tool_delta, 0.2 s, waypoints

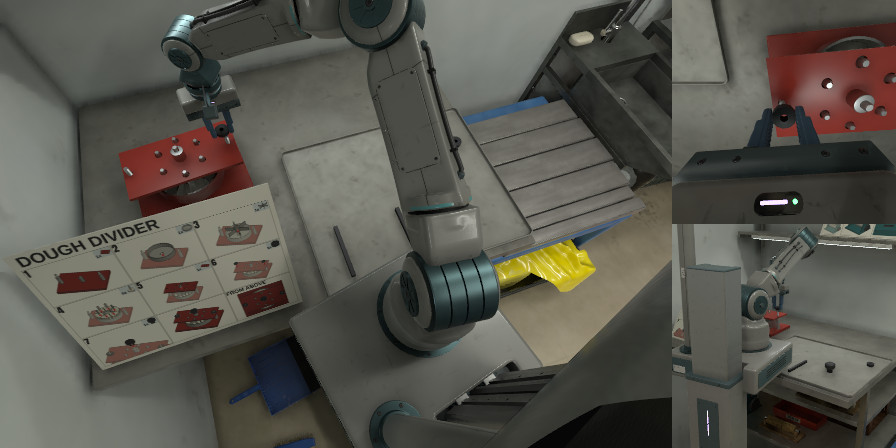R -247 667 558, 0 100 1, -91 0 -41, 29. Base. Camera 809, 2 90 43, 100 -2 0

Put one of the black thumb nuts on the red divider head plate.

R501499503500500500490 B500500500
